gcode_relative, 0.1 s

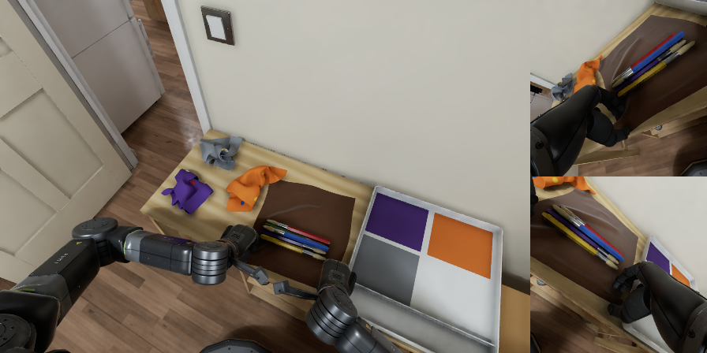R 415 -128 858, 1 -1 -100, 99 11 1, 29, tips 15 25 125, 24 69 126, 6 69 125, -10 40 66, -22 39 60. L 399 89 858, 1 0 -100, -99 -11 -1, 29, tips 15 -25 125, 24 -68 126, 6 -69 126, -10 -40 66, -21 -39 60. Base. Camera 182 -123 1613, 50 31 -81, 47 -88 -5

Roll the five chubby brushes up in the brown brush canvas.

T1 G91 G1 X0.0 Y0.0 Z0.0 A0.0 B0.0 C0.0 S29.7
T2 G91 G1 X-0.5 Y-0.1 Z-0.4 A0.0 B0.0 C0.0 S29.0
